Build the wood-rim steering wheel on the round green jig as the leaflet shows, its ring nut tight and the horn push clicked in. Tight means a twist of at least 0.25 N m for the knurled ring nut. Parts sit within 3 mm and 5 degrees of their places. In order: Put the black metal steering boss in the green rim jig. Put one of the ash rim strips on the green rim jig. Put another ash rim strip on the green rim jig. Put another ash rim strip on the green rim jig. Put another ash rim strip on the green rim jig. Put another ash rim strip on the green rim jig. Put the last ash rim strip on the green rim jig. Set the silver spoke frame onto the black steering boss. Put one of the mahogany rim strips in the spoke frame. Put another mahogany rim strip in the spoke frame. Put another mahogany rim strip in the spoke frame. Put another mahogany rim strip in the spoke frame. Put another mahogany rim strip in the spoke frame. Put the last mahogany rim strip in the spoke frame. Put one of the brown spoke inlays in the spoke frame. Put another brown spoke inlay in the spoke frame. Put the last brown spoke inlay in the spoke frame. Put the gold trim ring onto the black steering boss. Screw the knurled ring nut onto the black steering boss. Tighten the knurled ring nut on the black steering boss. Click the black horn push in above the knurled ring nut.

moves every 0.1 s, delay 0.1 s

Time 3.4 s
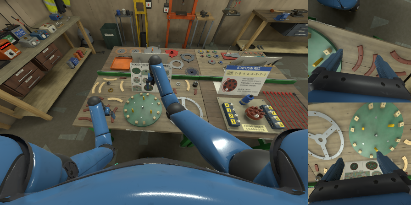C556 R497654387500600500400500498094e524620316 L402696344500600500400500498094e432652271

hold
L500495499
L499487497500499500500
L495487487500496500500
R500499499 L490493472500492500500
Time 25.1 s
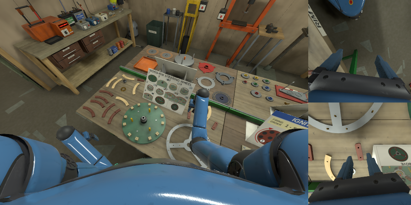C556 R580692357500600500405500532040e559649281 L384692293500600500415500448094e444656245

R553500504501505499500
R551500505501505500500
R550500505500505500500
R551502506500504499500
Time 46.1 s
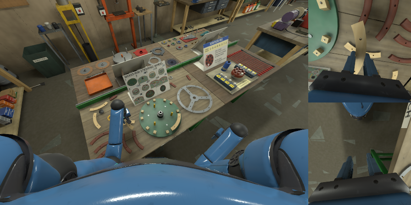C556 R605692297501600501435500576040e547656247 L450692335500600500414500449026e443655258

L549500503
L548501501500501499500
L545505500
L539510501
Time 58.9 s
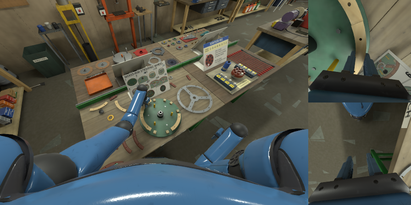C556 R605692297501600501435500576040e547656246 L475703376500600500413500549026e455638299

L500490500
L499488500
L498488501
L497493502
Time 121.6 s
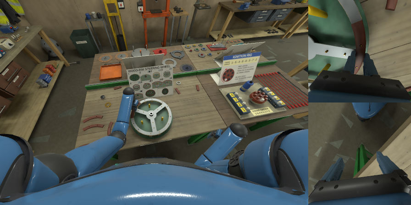C556 R605692297500600500416500554094e547656246 L452701367500600501406500533026e445646287

hold
L500499499500500500515
hold
hold
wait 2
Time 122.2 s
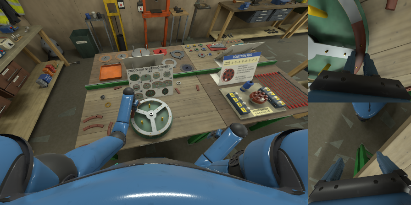C556 R605692297500600500416500554094e547656246 L452700367500600501406500533041e445646287

hold
L500498500
L500491500
L499482498500499500500
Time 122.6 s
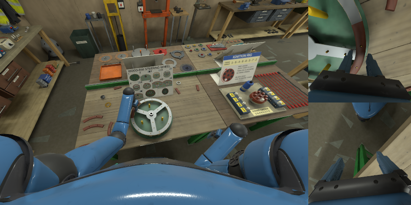C556 R605692297500600500416500554094e547656246 L452700367500600500406500533041e445646287

L493480487500496500500
L486483475499492500500
L481490465499489499500
L478496459500488500500
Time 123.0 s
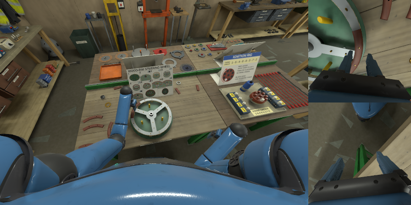C556 R604692297500600500416500554094e547656246 L447691357500600500403500523041e443650279

L476499458500487500500
L476500458500487500500
L477500458499488500500
L477501458499488500500
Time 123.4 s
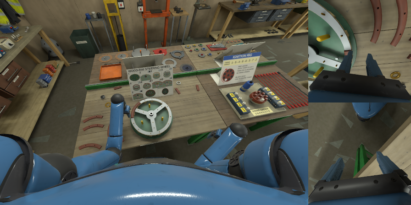C556 R605692297500600500416500554094e547656246 L436691338500600501400500503041e441655261

L477506459499487500500
L478513461499487500500
L482519469500489501500
L487522480500491501500
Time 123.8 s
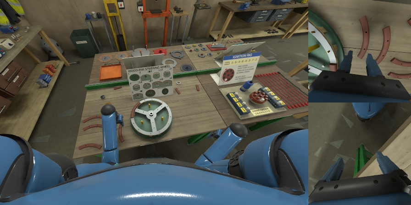C556 R605692297500600500416500554094e547656247 L427696322500600501401501484041e442656246

L494521490499494500500
L499517497500496500500
L500510500
hold
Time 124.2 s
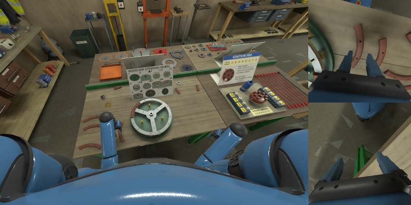C556 R605692297500600500416500554094e547656246 L425704319500600500403501478041e443656242

hold
hold
L500510501
L500520502500501500500
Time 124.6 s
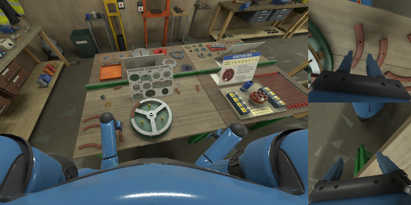C556 R605692297500600500416500554094e547656246 L425704319500600501403500478041e443656242

L500523500
L500520499
L500514499
L501507499
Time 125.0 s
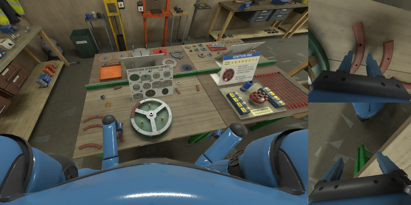C556 R605692297500600500416500554094e547656246 L425714319500600500402500479041e443656241

hold
hold
L500500500500500500460
hold
hold
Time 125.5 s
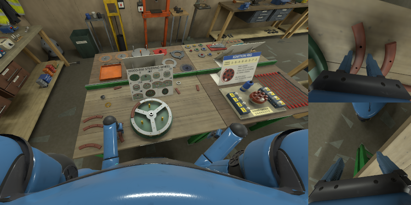C556 R605692297500600500416500554094e547656246 L425715319500600500402500479040e443656241

hold
hold
hold
L500498500
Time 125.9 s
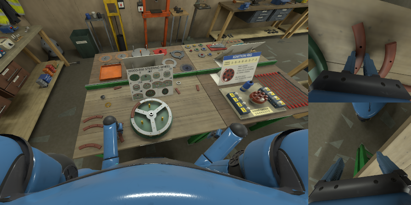C556 R605692297500600500416500554094e547656246 L425715319500600500402500479026e443656241

L500491501
L499482501
L499474501
L500472500
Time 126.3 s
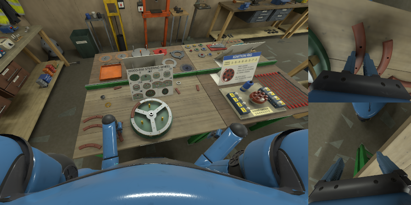C556 R605692297500600500416500554094e547656246 L425708320500600501402500479026e443656242

L500482500
L500494500
hold
hold
L501492500500497500500
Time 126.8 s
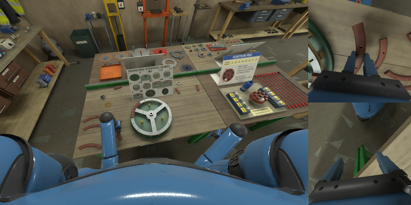C556 R605692297500600500416500554094e547656246 L425703320500600500402500479026e443656242

L503484501500493500500
L511480503500490500500
L522479506499488500500
L532483507499487500500
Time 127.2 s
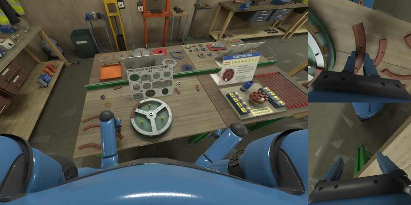C556 R605692297500600500416500554094e547656246 L430695321500600500407500464026e442656245

L539489508500485500500
L542495508500484499500
L542498508500485499500
L539500507500487499500
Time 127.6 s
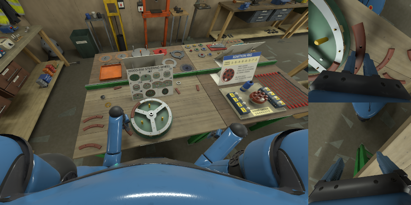C556 R604692297500600500416500554094e547656246 L448692325499600500417499444026e442656248

L533502506500489499500
L522506504501492499500
L511509502500496499500
L504507500500498500500
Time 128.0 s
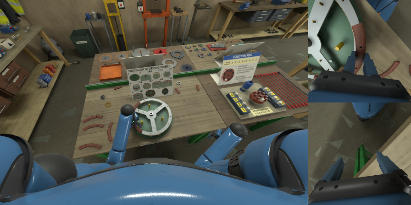C556 R604692297500600500416500554094e547656246 L458694326500600500425500434026e443656251

hold
hold
hold
L501502500
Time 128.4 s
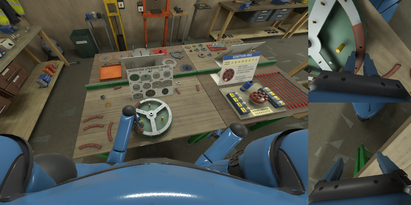C556 R605692297500600500416500554094e547656246 L459695326500600500425500433026e443656251

L503505501
L502506501
L501507500
L500508499
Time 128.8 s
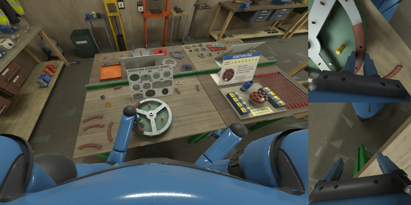C556 R604692297500600500416500554094e547656246 L460698327500600500425500433026e443656250

L500507499
L500510499
L500511499
hold
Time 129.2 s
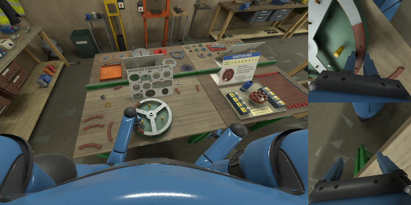C556 R605692297500600500416500554094e547656246 L460701326500600500425500433026e443656250

L500500500
hold
hold
L499500500500500500515
hold
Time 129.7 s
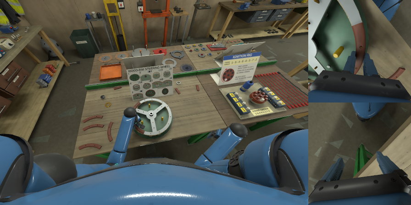C556 R604692297500600500416500554094e547656246 L460701326500600500425500433026e442656250

hold
hold
hold
hold
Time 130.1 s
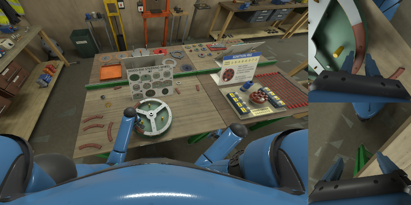C556 R605692297500600500416500554094e547656246 L460701326500600500425500433041e442656250

L501494500
L501484500
L492480500500503500500
L477483499500506500500
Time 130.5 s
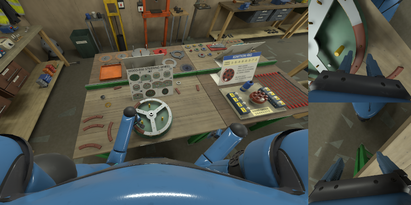C556 R604692297500600500416500554094e547656246 L458695327500600500424500435041e443656250

L464489497500509500500
L456495495500511500500
L451498494500512500500
L449498494500512500500
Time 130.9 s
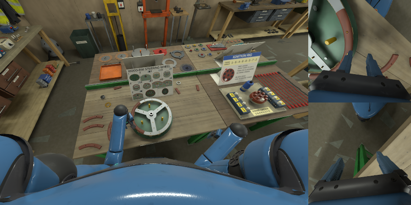C556 R605692297500600500416500554094e547656246 L440692325501600500415501448041e442656248

L449499493500512501500
L450500493500512501500
L450502494500512501500
L450506496500512501500
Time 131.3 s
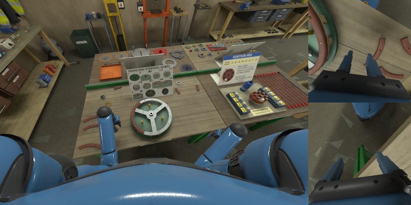C556 R604692297500600500416500554094e547656246 L417692322501600501406501465041e441656249

L455514498500511501500
L466522499499510501500
L480524500500508502500
L491522500500505502500
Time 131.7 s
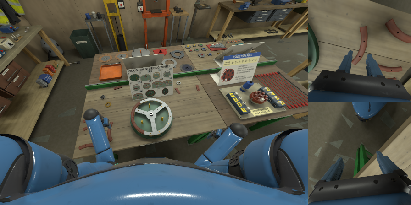C556 R605692297500600500416500554094e547656246 L403699321501600500402501478041e440656252

L498515499
L501506500500501500500
hold
hold
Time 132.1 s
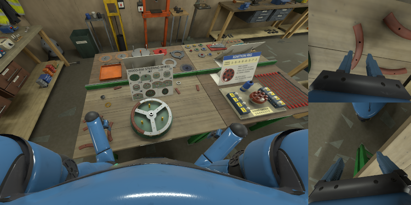C556 R604692297500600500416500554094e547656246 L402704321500600500402500482041e439656251

hold
L500509500
L501519501500499500500
L501521501
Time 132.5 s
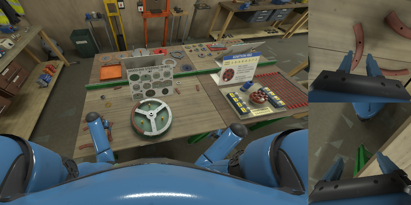C556 R605692297500600500416500554094e547656246 L402709321500600500402500481041e440656251

L500519501
L500513501
L500507501
L500503500
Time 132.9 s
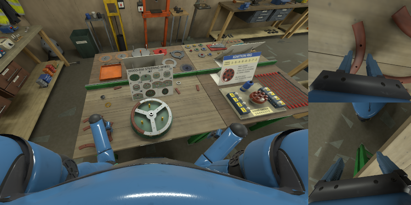C556 R605692297500600500416500554094e547656246 L402715322500600500402500481041e440656251

hold
hold
L500500500500500500460
hold
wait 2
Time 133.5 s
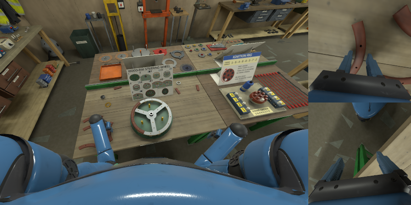C556 R605692297500600500416500554094e547656246 L402715322500600500402500481041e440656251

hold
hold
L500498500
L500492500
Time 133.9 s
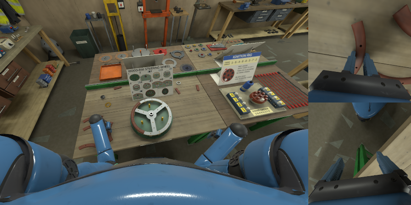C556 R605692297500600500416500554094e547656246 L402715322500600500402500481026e440656251

L500484500
L500475500
L500470499
L500480500
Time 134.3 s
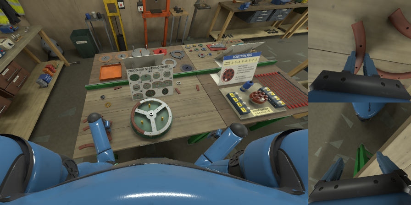C556 R605692297500600500416500554094e547656246 L402705322500600500402500481026e439656251

L500494500500500500500
hold
L500500500
L500498500
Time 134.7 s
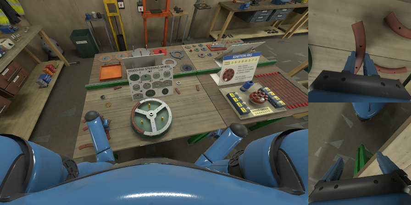C556 R605692297500600500416500554094e547656246 L402703322500600500402500481026e439656252

L502491500500496500500
L505484499500492500500
L512480498500489500500
L521479498500486500500
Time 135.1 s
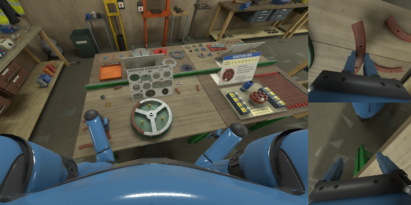C556 R605692297500600500416500554094e547656246 L405697321500600500405500470026e440656251

L531483497500484500500
L538489496500483499500
L540495497500483499500
L541499497500483499500
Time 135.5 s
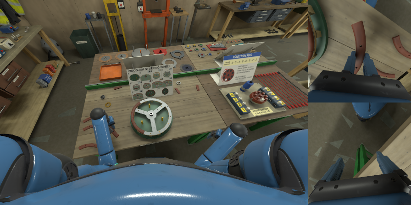C556 R604692297500600500416500554094e547656246 L423692320499600500417500444026e442656246

L541500498500482499500
L540500498500482499500
L539500498500482499500
L539501498500483499500
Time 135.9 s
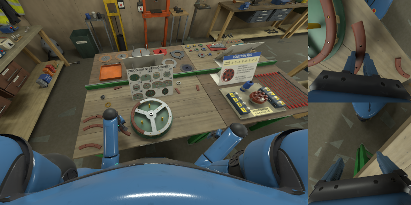C556 R605692297500600500416500554094e547656246 L441692319500600500436500423026e442656242

L539501498500483499500
L539501497500482499500
L540500497500482499500
L540499498500483499500
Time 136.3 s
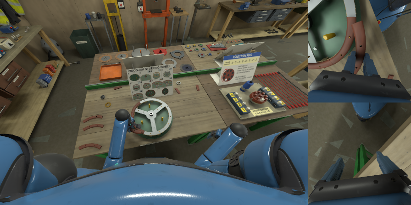C556 R605692297500600500416500554094e547656246 L458692318500600500459500409026e441656243

L540500498500483499500
L541500497500482499500
L541500497500482499500
L540501497499482500500
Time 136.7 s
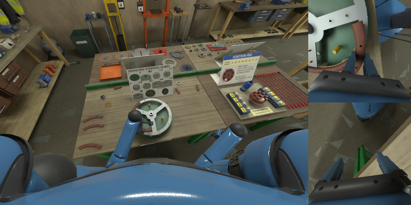C556 R605692297500600500416500554094e547656246 L474692316500600500482500402026e442656247

L540501497500483500500
L539502496500483499500
L536502496500484499500
L532502497500486499500
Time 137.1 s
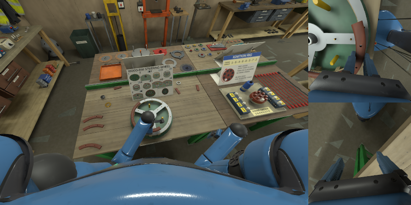C556 R604692297500600500416500554094e547656246 L491692315499600500508500400026e446656252

L523506498500490499500
L514509499500494499500
L506507499
hold
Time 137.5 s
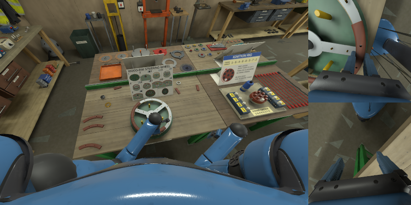C556 R604692297500600500416500554094e547656246 L498695314500600500519500402026e448655254

L500500500500500500500
hold
hold
L499502499
L497504498
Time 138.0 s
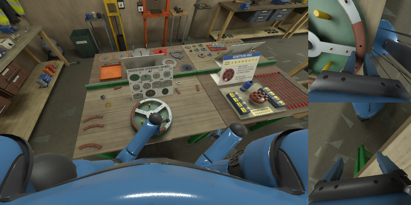C556 R604692297500600500416500554094e547656246 L498695314500600500519500402026e448655254

L497505498
L499506499
L500506500
L500506500
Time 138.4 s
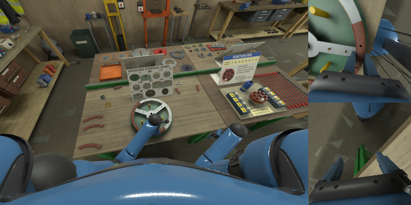C556 R605692297500600500416500554094e547656246 L497698314500600500519500402026e447655254

L499509500
L498510500
L498505499
L498504499
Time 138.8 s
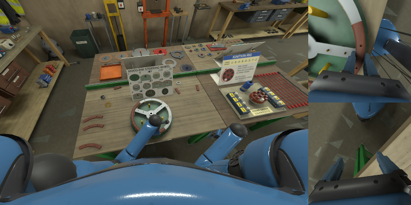C556 R604692297500600500416500554094e547656247 L497700314501600501519501402026e446655253

L498501500
hold
hold
L499496500
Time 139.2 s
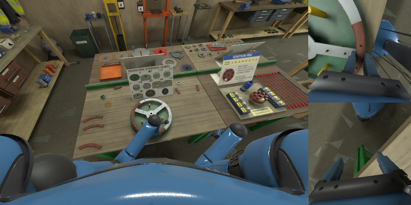C556 R604692297500600500416500554094e547656246 L497700314501600500518500402026e446655253

L499491501
L499487501
L499487501
L500492500
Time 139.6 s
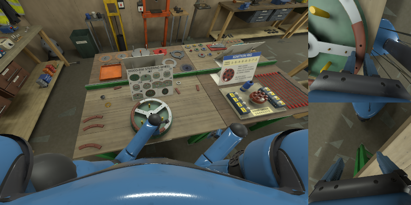C556 R604692297500600500416500554094e547656246 L497696314500600500519500402026e447655254

hold
hold
hold
L500501499499500497500
